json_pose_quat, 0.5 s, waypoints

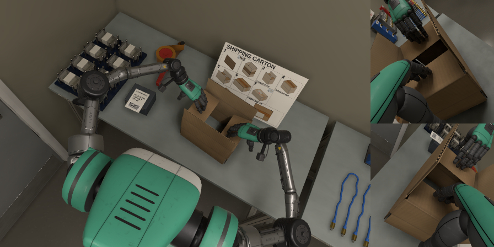R 465 -185 1005, 0 0 -100, 16 99 0, 96, tips 15 -9 124, 21 108 123, 4 107 125, -13 109 121, -28 105 102. L 526 85 1013, -1 -7 -100, 11 99 -7, 96, tips 15 12 123, 21 -105 124, 4 -106 125, -12 -107 122, -28 -104 102. Base. Camera -67 -82 2122, 41 12 -91, 44 -90 8
{"right": {"position": [0.465, -0.185, 1.005], "rotation": [0.001, -0.079, -0.997, -0.002], "gripper": 0.096, "thumb": [0.015, -0.009, 0.124], "index": [0.021, 0.108, 0.123], "middle": [0.004, 0.107, 0.125], "ring": [-0.013, 0.109, 0.121], "little": [-0.028, 0.105, 0.102]}, "left": {"position": [0.526, 0.085, 1.013], "rotation": [0.001, -0.055, -0.998, 0.033], "gripper": 0.096, "thumb": [0.015, 0.012, 0.123], "index": [0.021, -0.105, 0.124], "middle": [0.004, -0.106, 0.125], "ring": [-0.012, -0.107, 0.122], "little": [-0.028, -0.104, 0.102]}, "base": [0.000, 0.000, 0.000]}

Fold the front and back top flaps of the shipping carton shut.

{"right": {"position": [0.465, -0.183, 1.040], "thumb": [0.015, -0.012, 0.123], "index": [0.021, 0.106, 0.125], "middle": [0.004, 0.106, 0.126], "ring": [-0.013, 0.108, 0.121]}, "left": {"position": [0.527, 0.093, 1.040], "rotation": [0.005, -0.052, -0.995, 0.086], "index": [0.021, -0.106, 0.124], "ring": [-0.013, -0.107, 0.122], "little": [-0.028, -0.105, 0.103]}}
